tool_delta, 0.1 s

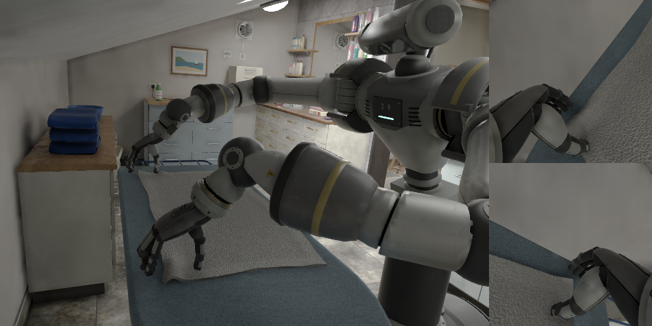R -279 303 1009, 0 100 -5, -100 0 -7, 59, tips 12 3 104, 18 75 106, 3 74 106, -10 75 102, -24 76 91. L -89 304 506, 0 100 3, 100 -1 6, 58, tips 13 -4 104, 18 -75 105, 3 -75 105, -11 -75 102, -23 -74 92. Camera 1206, 2 25 97, 100 -7 0

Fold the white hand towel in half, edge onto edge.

R500500500500500500498t500502500i500500500m500500500r500500500l500500500 L500500500500500500501t500500500i500499500m500499500r500500500l500499499
